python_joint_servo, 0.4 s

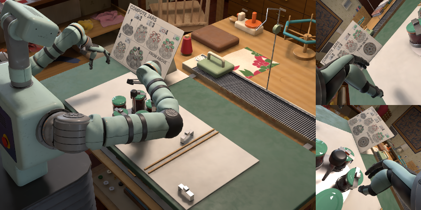R joints 77 36 -65 93 74 -76 64, 551 -1 160, 1 0 -100, 85 52 1, 33, tips 13 17 105, 18 62 105, 3 62 105. L joints 28 47 2 111 79 -109 53, 508 340 175, 0 0 -100, -100 8 0, 72, tips 13 3 104, 18 -82 105, 4 -81 105. Torso joints 260. Base. Camera -345 -1130 1195, 50 62 -60, 77 -63 -1
right.servo_j([1.339, 0.628, -1.127, 1.616, 1.298, -1.320, 1.126])
right.gripper.move(0.033)
right.move_thumb(0.013, 0.017, 0.105)
right.move_index(0.018, 0.062, 0.105)
right.move_middle(0.003, 0.062, 0.105)
left.servo_j([0.491, 0.817, 0.028, 1.938, 1.379, -1.908, 0.919])
left.gripper.move(0.072)
left.move_thumb(0.013, 0.003, 0.104)
left.move_index(0.018, -0.082, 0.105)
left.move_middle(0.004, -0.081, 0.105)
torso.move(0.260)
base.move(0.000, 0.000, 0.000)

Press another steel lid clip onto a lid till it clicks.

right.servo_j([1.218, 0.880, -1.087, 1.788, 1.283, -1.298, 1.169])
right.move_thumb(0.013, 0.016, 0.105)
right.move_index(0.018, 0.062, 0.106)
right.move_middle(0.003, 0.061, 0.105)
left.servo_j([0.492, 0.817, 0.027, 1.939, 1.378, -1.909, 0.920])
left.gripper.move(0.073)
left.move_middle(0.004, -0.082, 0.105)
